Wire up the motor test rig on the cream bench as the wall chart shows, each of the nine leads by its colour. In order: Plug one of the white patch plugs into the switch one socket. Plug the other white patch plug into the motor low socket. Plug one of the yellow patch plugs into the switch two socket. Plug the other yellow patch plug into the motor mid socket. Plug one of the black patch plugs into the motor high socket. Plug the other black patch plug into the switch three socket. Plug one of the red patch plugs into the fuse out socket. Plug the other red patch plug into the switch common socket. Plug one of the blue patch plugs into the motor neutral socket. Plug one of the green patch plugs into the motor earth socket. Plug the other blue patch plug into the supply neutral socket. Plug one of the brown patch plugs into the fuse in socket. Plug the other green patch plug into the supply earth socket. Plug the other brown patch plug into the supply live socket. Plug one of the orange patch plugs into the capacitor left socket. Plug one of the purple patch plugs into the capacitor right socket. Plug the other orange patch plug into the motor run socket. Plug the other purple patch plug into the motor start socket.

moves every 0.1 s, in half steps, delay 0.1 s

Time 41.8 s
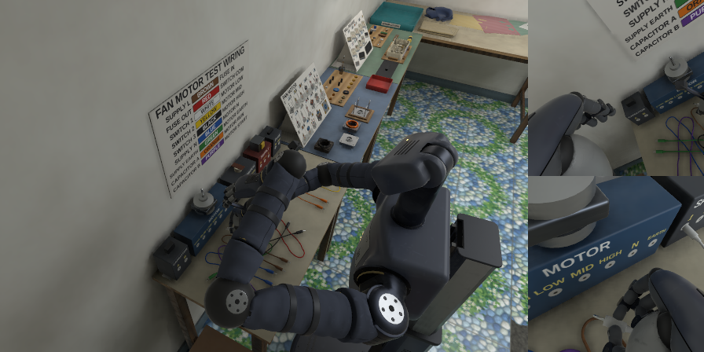C545 R471780457461587469486528595000t518535606i519555608m507545562r490543555l478542550e564731488 L495679405500600500593500464096t515512623i521394624m504394625r487393622l472396602e488653324

R485502487496534499500e461486479
R482502487494534500500e461484477
R480502488496532501500e461484474
R479502490497532500500e460482472
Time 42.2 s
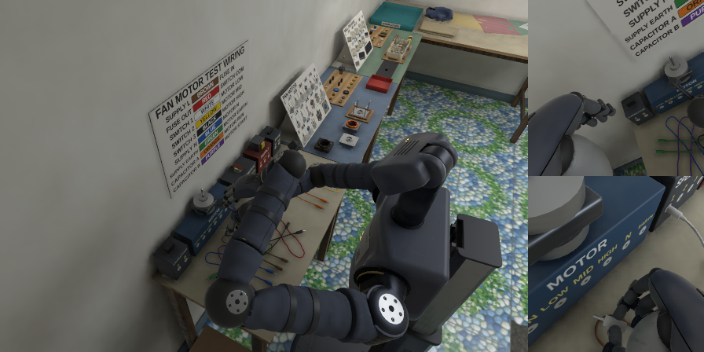C545 R467780454455586476510532594000t518535606i519555608m507545562r490543555l478542550e556728484 L495679405500600500593500464096t515512623i521394624m504394625r487393622l472396602e488653324

R480504488497534500500e460484470
R479504490497534500500e461482468
R480502491497530500500e465480470
R483502494499524501500e469480474
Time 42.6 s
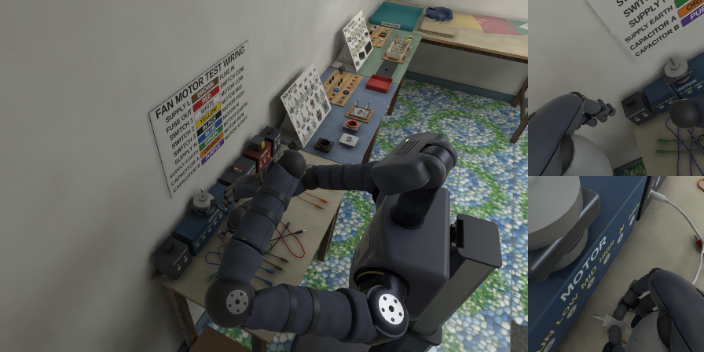C545 R463781452450585486533534588000t518535606i519555608m507545562r490543555l478542550e547724477 L495680405500600500593500464096t515512623i521394624m504394625r487393622l472396602e488654324

R489502494500516500500e476482481
R492500497500512500500e483486486
hold
hold
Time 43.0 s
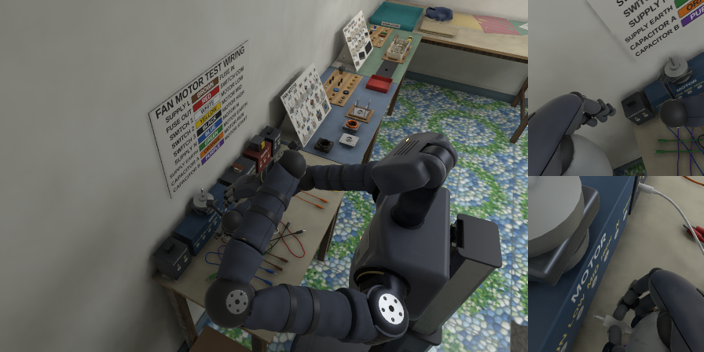C545 R460782452448585492544534583000t518535606i519555608m507545562r490543555l478542550e542721473 L495679405500600500593500464096t515512623i521394624m504394625r487393622l472396602e488653324

hold
hold
hold
R496498501
R493498501
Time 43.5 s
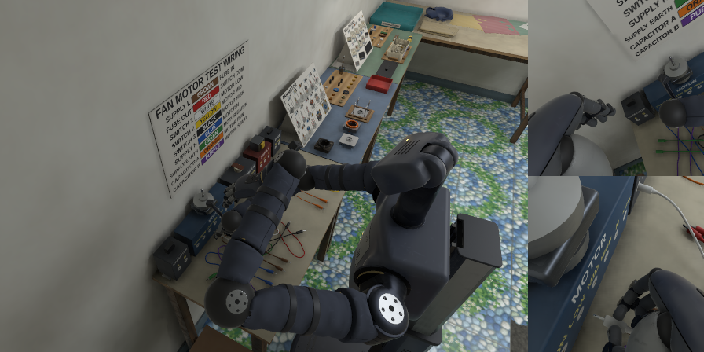C545 R460782452448585492544534583000t518535606i519555608m507545562r490543555l478542550e542721472 L495680405500600500593500464096t515512623i521394624m504394625r487393622l472396602e488653324

R492498500
R492498500
R492498500
R494498500
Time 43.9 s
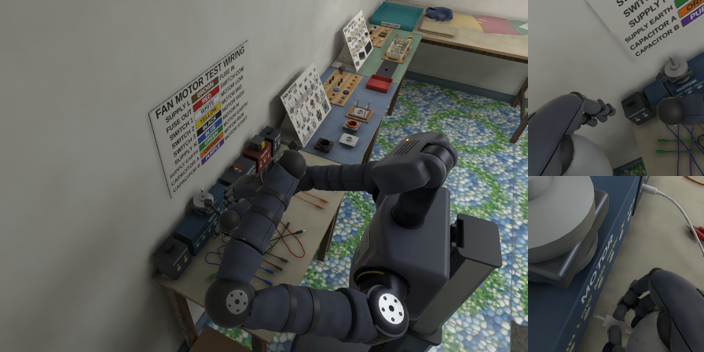C545 R458781452448585492543534583000t518535606i519555608m507545562r490543555l478542550e541720471 L495680405500600500593500464096t515512623i521394624m504394625r487393622l472396602e488653324

R496500501
R497500503
R497500503
hold
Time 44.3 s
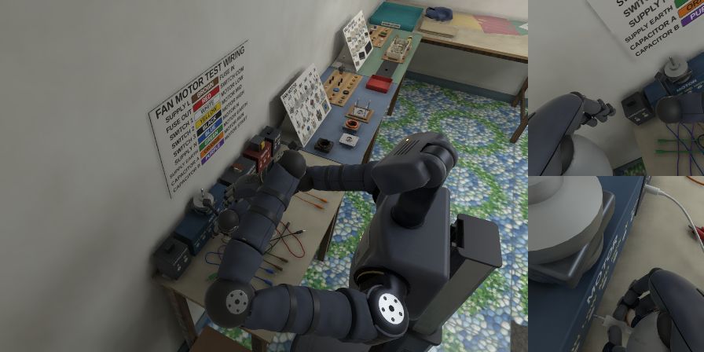C545 R457781452448585492543534583000t518535606i519555608m507545562r490543555l478542550e540720470 L495680405500600500593500464096t515512623i521394624m504394625r487393622l472396602e488653324

R497500503
R497500503
R496498501
R496498501
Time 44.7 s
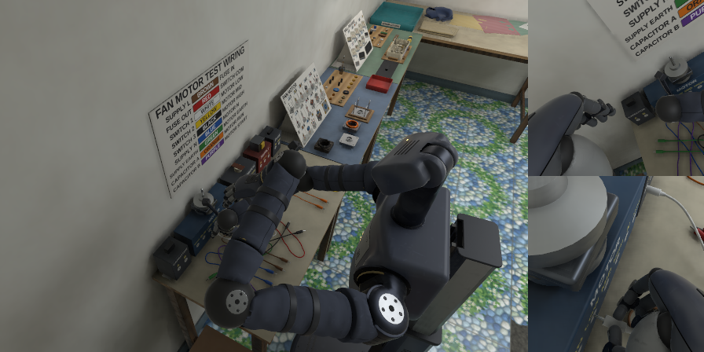C545 R457781453448585492544534583000t518535606i519555608m507545562r490543555l478542550e540719470 L495680405500600500593500464096t515512623i521394624m504394625r487393622l472396602e488653324

hold
R496500501
hold
R497500503t502511494i502490494m500500501
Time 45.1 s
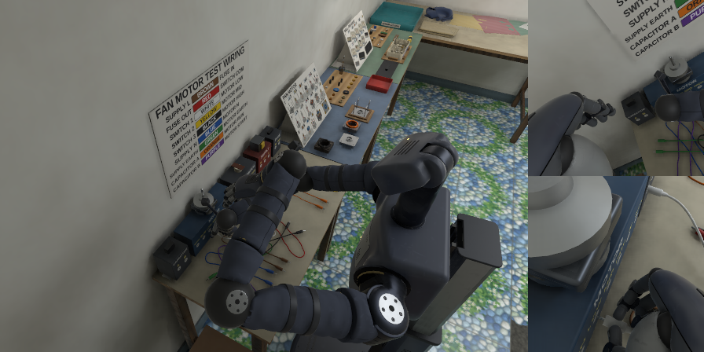C545 R456781453448585492544534583000t517535606i519555608m507545562r490543555l478542550e540719470 L495679405500600500593500464096t515512623i521394624m504394625r487393622l472396602e488653324

R496498504t503513493i503488493
Rt503515492i503486491
R500500500t504518489i504484489
Ri504483488
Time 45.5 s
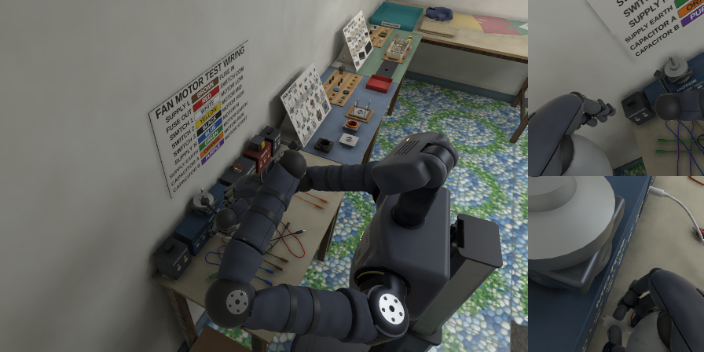C545 R455781453448585492543534583000t518535606i519555608m507545563r490543555l478542550e539719470 L495679405500600500593500464096t515512623i521394624m504394625r487393622l472396602e488653324

Rt503519489
hold
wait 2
Rt503517490i504484489m500500499
R499500501t502513493i503488492m500501498r500501499l500501499
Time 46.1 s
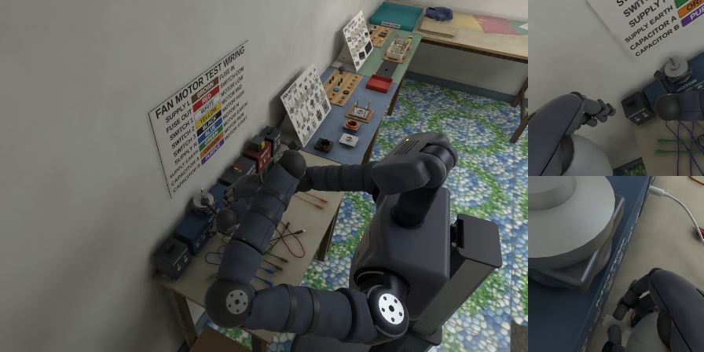C545 R456781453448585492543534583000t518536606i519555608m507545563r490543555l478542550e539719470 L495680405500600500593500464096t515512623i521394624m504394625r487393622l472396602e488653324

R497500503t502509495i502491495
R496498504t502510495m500500499
R493498504t502512493i502488493m500499501r500499501l501499501
R493498504t502515492i502486491
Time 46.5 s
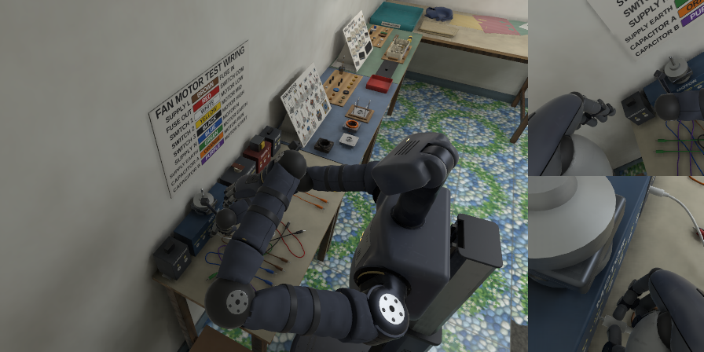C545 R455781453448585492544534583000t518535606i519556608m507546561r490544555l478543549e539719469 L495679405500600500593500464096t515512623i521394624m504394625r487393622l472396602e488653324

R491498505t502516490i502484488
R489498505t503518489i502481486
R489498505t504520488i503480485
R489500508
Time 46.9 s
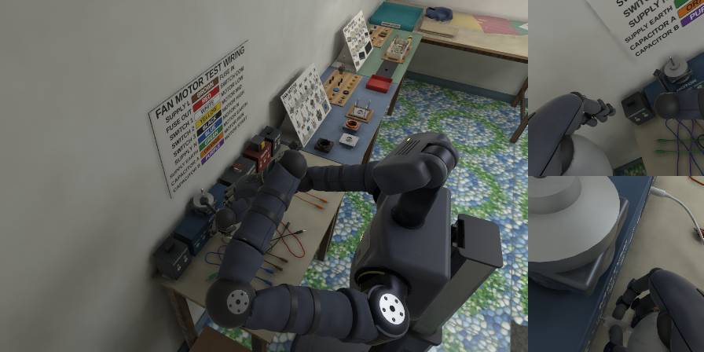C545 R455781454448585492544534583000t517536606i519556608m507545562r490543556l478542551e539719469 L495679405500600500593500464096t515512623i521394624m504394625r487393622l472396602e488653324

R489500508i505481486
R489500508
R486500508
R484500510
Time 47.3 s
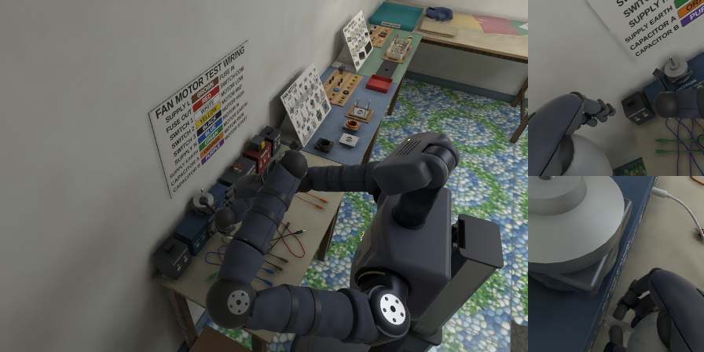C545 R454781454448585492544534583000t517536606i519556608m507545562r490543556l478542551e539718468 L495679404500600500593500464096t515512623i521394624m504394625r487393622l472396602e488653324

R484500510
R486500508
R487500507
R486500508
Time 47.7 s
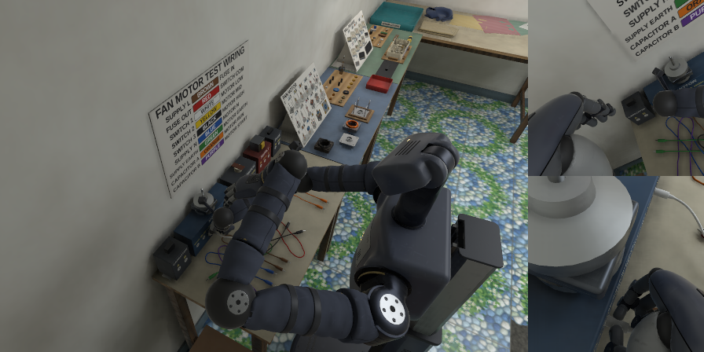C545 R453781454448585492544534583000t516536606i519556608m507545562r490543556l478542551e538718468 L495679405500600500593500464096t515512623i521394624m504394625r487393622l472396602e488653324

R483500508
R481500510
R480500511
hold
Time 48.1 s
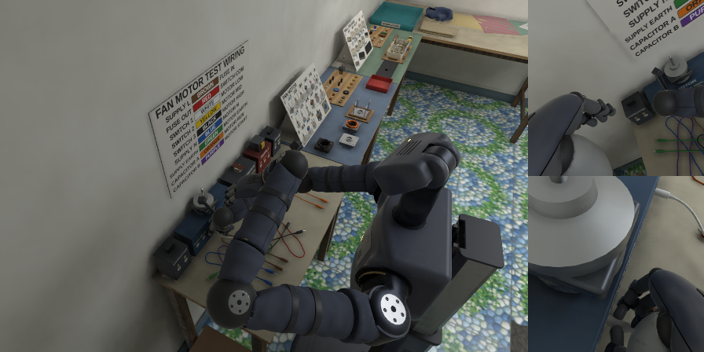C545 R453781454449585492544534583000t516536605i519556608m507545562r490543556l478542551e538718467 L496679404500600500593500464096t515512623i521394624m504394625r487393622l472396602e488653324

hold
R486502508
R489502508
R491502505
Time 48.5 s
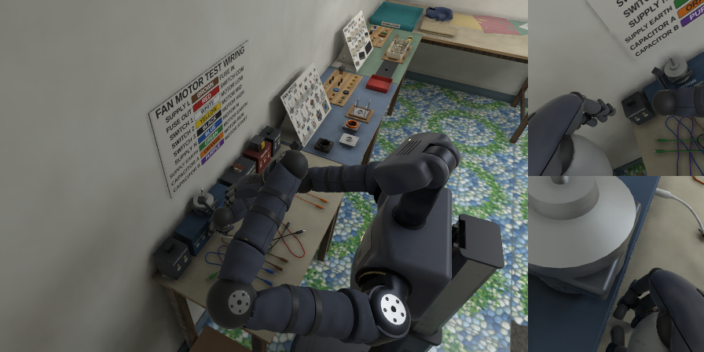C545 R453781455448585492544534583000t515536605i518556608m507545562r490543556l478542551e538718467 L496679404500600500593500464096t515512623i521394624m504394625r487393622l472396602e488653324

R496502504
R497502503
R500502500
R501502499
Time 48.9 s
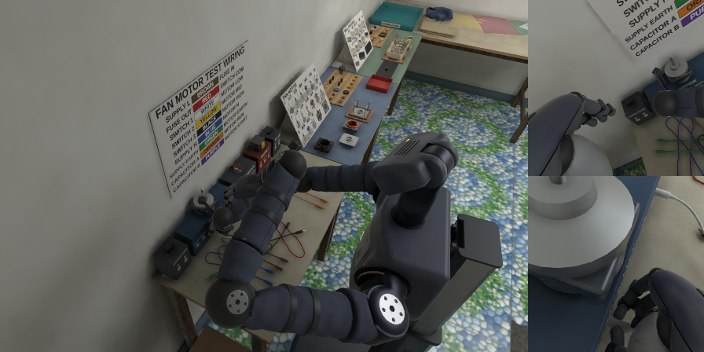C545 R453781454448585492544534583000t515536605i518556608m507545562r490543556l478542551e538718468 L495679405500600500593500464096t515512623i521394624m504394625r487393622l472396602e488653324

R503502497t504519488
R503502497
R503502497t503518489i504482487
Rt504520487i505480485
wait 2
R500500500
